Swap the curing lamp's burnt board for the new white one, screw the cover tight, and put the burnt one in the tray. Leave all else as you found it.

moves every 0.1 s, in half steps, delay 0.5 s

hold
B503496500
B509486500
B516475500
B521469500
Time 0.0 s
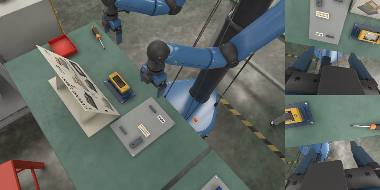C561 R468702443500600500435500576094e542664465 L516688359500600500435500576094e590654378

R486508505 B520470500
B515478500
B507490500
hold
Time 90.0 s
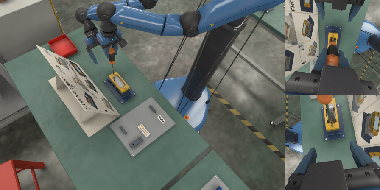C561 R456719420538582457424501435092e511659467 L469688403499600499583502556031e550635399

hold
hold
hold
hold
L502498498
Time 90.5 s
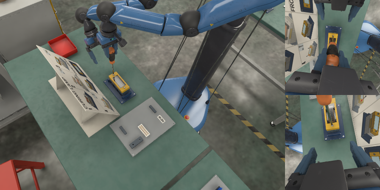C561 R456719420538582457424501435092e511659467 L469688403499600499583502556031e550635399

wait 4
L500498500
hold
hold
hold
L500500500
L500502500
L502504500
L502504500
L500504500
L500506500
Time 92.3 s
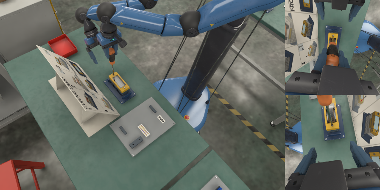C561 R456719420538582457424501435092e511659467 L469689403499600499583502556031e550635399

hold
hold
hold
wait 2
L500508500
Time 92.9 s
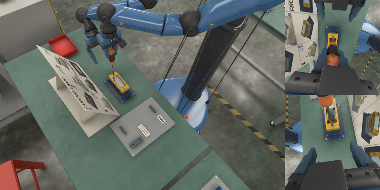C561 R456719420538582457424500435092e511659467 L469689403499600499583502556031e549634399

L500508500500488500500
L500510500500468500500
L502510500500454500500
L502508500500448500500
L502510500500446500500
L502510500500446500500
L502510500500448500500
L502508498502448500500
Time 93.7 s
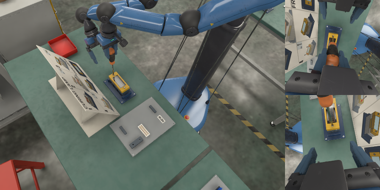C561 R457719420537582457424500435092e511659467 L469689403499600499573502568031e549634399

L502508498502446500500
L498510500500446498500
L498510500500448498500
L502510500500448500500
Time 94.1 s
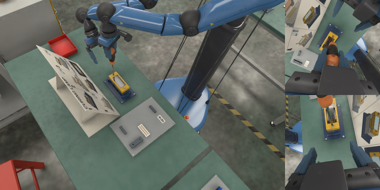C561 R456719420538582457424500435092e511659467 L469689403499600498540502592031e549634399

L502510500500446500500
L502508500500446500500
L502508500500448500500
L502510500500448500500
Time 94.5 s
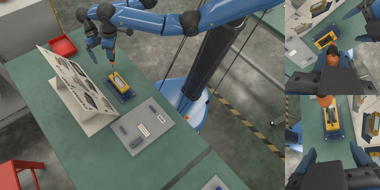C561 R457718420537582457424500435092e511659467 L469689403500600499501501600031e548633399

L502510500500446500500
L502508500500446500500
L502508498502448500500
L502508498502448500500
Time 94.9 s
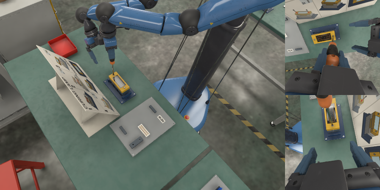C561 R456719420538582457424500435092e511659467 L469689403500600499462501593031e549633399

L498510500500446498500
L498510500500446498500
L502508500500448500500
L502510500500448500500
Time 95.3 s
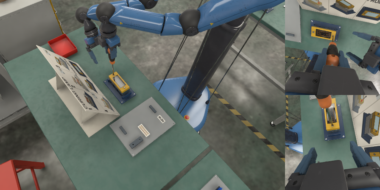C561 R456719420538582457424500435092e511659467 L469689403500600499429501571031e549634399

L502510500500446500500
L502510500500446500500
L502508500500448500500
L502508500500448500500
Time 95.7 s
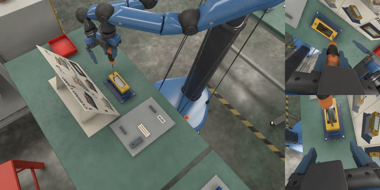C561 R456719420537582457424500435092e511659467 L469689403501600500407501537031e548633399

L502510500500446500500
L502510500500446500500
L502508500500446500500
L502508502500448500500
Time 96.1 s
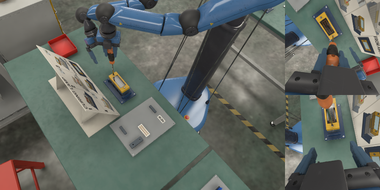C561 R456719420538582457424500435092e511659467 L469689403501600500400501498031e549633399

L498504500500462498500
L498498500500486498500
L502498500500502500500
L502498500500508500500
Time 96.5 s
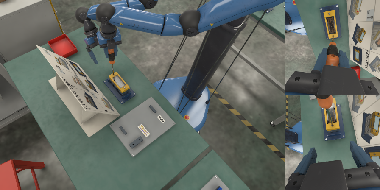C561 R456719420538582457424500435092e511659467 L469689403500600501409500459031e549634399

L502496500500508500500
L502494500
L502494500
L500494500
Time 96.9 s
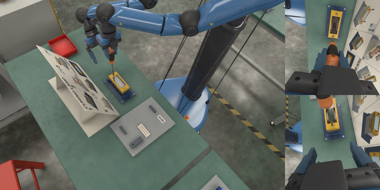C561 R456719420538582457424501435092e511659467 L469689403500600501419501441031e549634399

hold
hold
hold
hold
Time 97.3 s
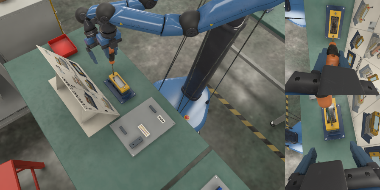C561 R456719420538582457424500435092e511659467 L469688403500600501417501445031e549634399

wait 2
L500496500
L500496500500520500500
L500498500500554500500
L502500500500576500500
L502500500500582500500
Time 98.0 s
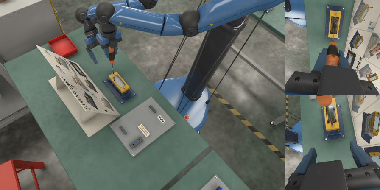C561 R456719420538582457424501435092e511659467 L469688403500600501417501445031e549634399

L502500498500582500500
L500498498500582500500
L500498498500584500500
L500498500500584500500
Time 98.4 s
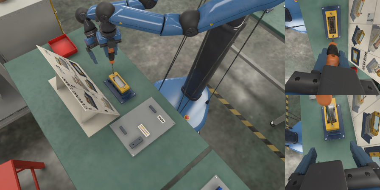C561 R456719420538582457424501435092e511659467 L469688403500600501403501477031e549634399

L500500500500582500500
L502498502498582500500
L502498502498584500500
L502498500500584500500
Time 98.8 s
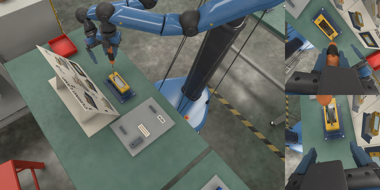C561 R456719420538582457424501435092e511659467 L469688402501600500408500539031e549634399

L500498498500584500500
L500500498500584500500
L500500498500582500500
L502498502498582500500
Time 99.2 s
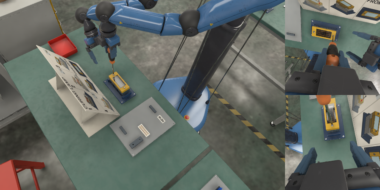C561 R456719420538582457424501435092e511659467 L469688403500600499450501586031e549634399

L500498502498584500500
L500500500500584500500
L502500500500584500500
L502500500500584500500
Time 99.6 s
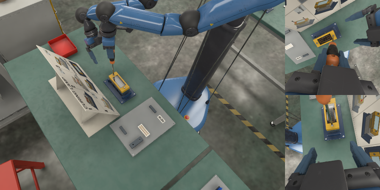C561 R456719420538582457424501435092e511659467 L469688402500600499511501599031e549634399

L500498498500564500500
L500498498500530500500
hold
hold
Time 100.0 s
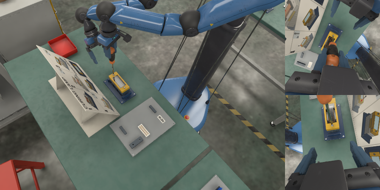C561 R456719420538582457424501435092e511659467 L469688403499600499569501573031e550635399

hold
hold
hold
hold
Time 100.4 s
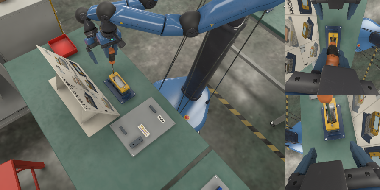C561 R456719420538582457424501435092e511659467 L469688403499600499587501550031e550635399

L500500502
hold
hold
L500498500
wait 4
L500500500
L500502500
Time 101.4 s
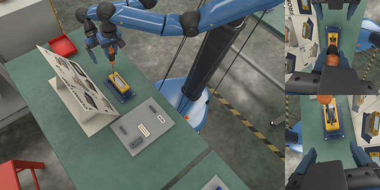C561 R456719420538582457424501435092e511659467 L469688403499600499587501550031e549634399

L500504500
L500504500
L500504500
L500504500
L500506500
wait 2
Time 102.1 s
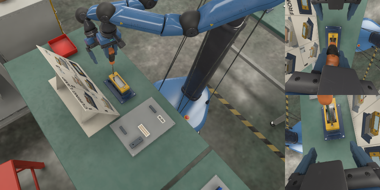C561 R456719420538582457424501435092e511659467 L469689403499600499587501550031e549634399

hold
hold
hold
L502506500
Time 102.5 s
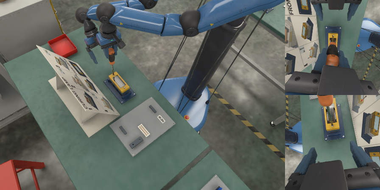C561 R456719420538582457424500435092e511659467 L469689403499600499587501550031e549634399

hold
L500508500
hold
L500510500500488500500
L500510500500468500500
L500508500500452500500
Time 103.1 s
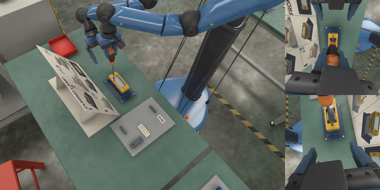C561 R456719420538582457424500435092e511659467 L469689403499600499587501550031e549634399

L502510500500448500500
L502508500500448500500
L502508500500446500500
L502510500500446500500
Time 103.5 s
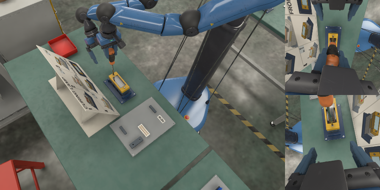C561 R457719420537582457424500435092e511659467 L469689403499600499583501556031e549634399

L502510500500448500500
L502510500500448500500
L502508500500446500500
L502510500500446500500
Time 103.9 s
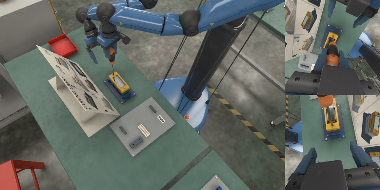C561 R456719420538582457424500435092e511659467 L469689403499600499556501583031e549634399

L502510500500448500500
L502510500500448500500
L502510498502446500500
L498510496502446498500
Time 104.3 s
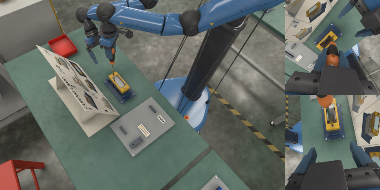C561 R457719420537582457424500435092e511659467 L469689403499600499519501598031e549634399

L498510500500448498500
L502510500500448500500
L502510500500446500500
L502510500500446500500
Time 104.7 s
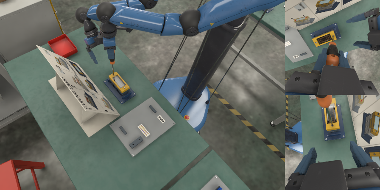C561 R456719420538582457424500435092e511659467 L469689403500600499479501598031e549634399

L502510500500446500500
L502508500500446500500
L502508500500448500500
L502510500500448500500
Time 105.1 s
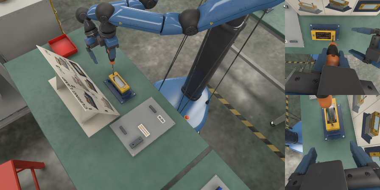C561 R456719420538582457424500435092e511659467 L469689403501600499442501582031e548633399

L502510500500446500500
L502510500500446500500
L502508500500448500500
L502508498502448500500
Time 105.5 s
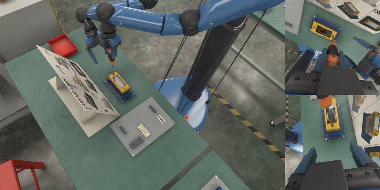C561 R456719420538582457424500435092e511659467 L469689403501600500415501552031e549633399

L498510498502446498500
L498510500500446498500
L502510500500448500500
L502510500500448500500
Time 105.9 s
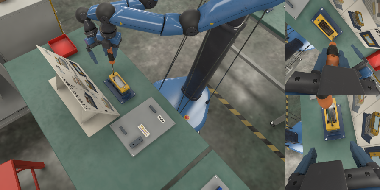C561 R456719420537582457424500435092e511659467 L469689403500600500401500515031e549634399

L502510500500446500500
L502504500500460500500
L502498500500486500500
L502496500500504500500
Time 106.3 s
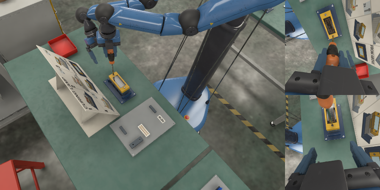C561 R456719420537582457424500435092e511659467 L469689403501600501403501475031e548633399

L502496500500508500500
L502496500500506500500
L502496500
L502494500
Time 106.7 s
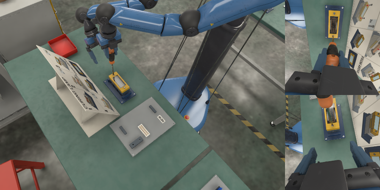C561 R456719420538582457424500435092e511659467 L469689403500600501416501446031e549634399

L500494500
hold
L500498500
hold
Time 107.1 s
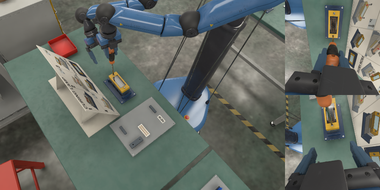C561 R456719420538582457424501435092e511659467 L469688403500600501413501450031e549634399

hold
hold
hold
hold
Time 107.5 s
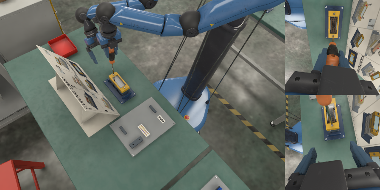C561 R456719420538582457424501435092e511659467 L469688403500600501413501450031e549634399

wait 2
L500498500500520500500
L502498502498554500500
L502498502498576500500
L500500500500582500500
L500498500500582500500
L500498500500582500500
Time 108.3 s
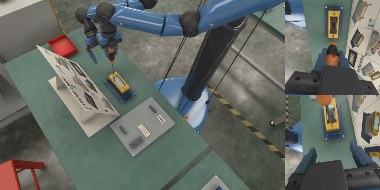C561 R456719420538582457424501435092e511659467 L469688403500600501412501452031e549634399

L502498500500584500500
L500498498500584500500
L500498498500582500500
L502500502498582500500
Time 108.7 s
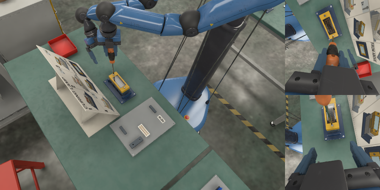C561 R456719420538582457424500435092e511659467 L469688403501600500400500507031e549634399

L500500502498584500500
L500498498500584500500
L500498498500584500500
L500500500500584500500
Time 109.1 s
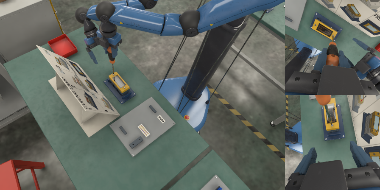C561 R456719420538582457424501435092e511659467 L469687403501600500424500565031e549634399

L502500502498584500500
L500498502498582500500
L498500500500582498500
L500500500500584500500
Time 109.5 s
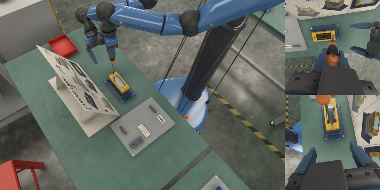C561 R456719420538582457424501435092e511659467 L469687403500600499478501598031e549634399

L500498500500584500500
L500498498500584500500
L500498498500564500500
L500498500500530500500
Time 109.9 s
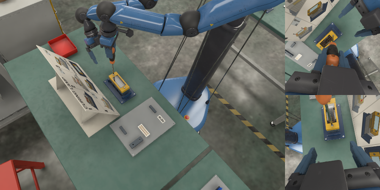C561 R456719420538582457424501435092e511659467 L469688403500600499541501591031e549634399

hold
hold
hold
hold
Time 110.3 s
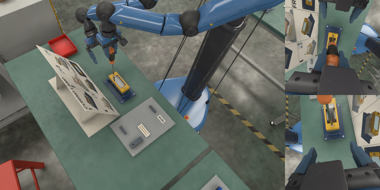C561 R456719420538582457424501435092e511659467 L469688403499600499586501550031e549634399

L502500500
L500504500
L500506500
L500504500
L500504500
L500504500
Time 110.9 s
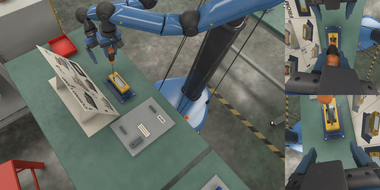C561 R456719420538582457424501435092e511659467 L469688403499600499590501544031e549634399

L500506500
hold
hold
hold
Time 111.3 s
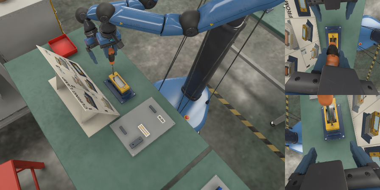C561 R456719420538582457424501435092e511659467 L469689403499600499590501544031e549634399

hold
hold
hold
hold
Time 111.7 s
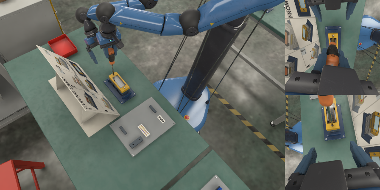C561 R456719420538582457424500435092e511659467 L469689403499600499590501544031e549634399

hold
L500508500
L504508498500488502500
L504508498500468502500
L502508498500452500500
L498508502498448498500
L498508502498448498500
L502510500500448500500
